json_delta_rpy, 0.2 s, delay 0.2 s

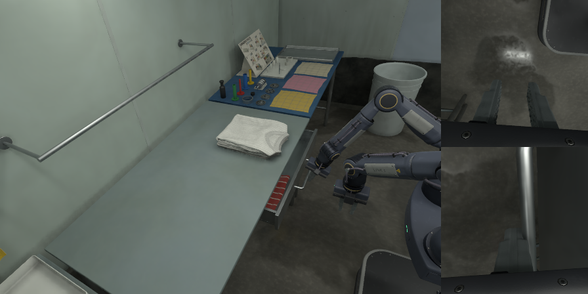R 590 -152 733, 34 -1 -94, 94 -1 34, 0. L 399 136 910, 0 0 -100, -100 1 0, 30. Base. Camera 426 899 1772, 43 -66 -61, -87 -47 -11

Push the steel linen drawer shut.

{"right": {"position": {"x": 11.1, "y": 0.2, "z": -0.7}, "rotation": {"roll": -0.1, "pitch": -0.7, "yaw": 0.0}}}
